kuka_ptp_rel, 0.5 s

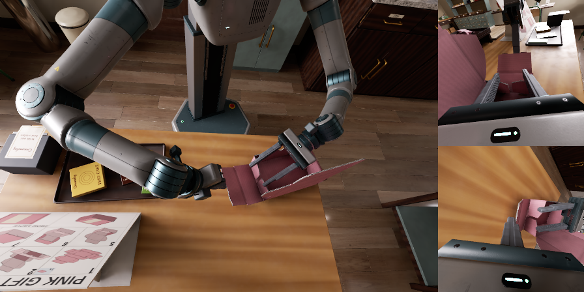R joints 52 60 -57 106 -82 67 -137, 566 -253 863, 7 59 -81, 10 80 59, 0. L joints 44 22 -57 101 78 -46 147, 581 -131 878, 12 -90 -42, -99 -11 -5, 65. Torso joints 682. Base. Camera 683 -393 1482, -36 26 -90, 40 91 11

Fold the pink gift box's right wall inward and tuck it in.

R: PTP_REL {A1 -4.59, A2 0.77, A3 2.88, A4 -2.67, A5 7.46, A6 -4.22, A7 -8.19}
L: PTP_REL {A1 -0.12, A2 0.78, A3 0.34, A4 0.12, A5 0.97, A6 -0.10, A7 -0.87}
L: GRIP(65.6)
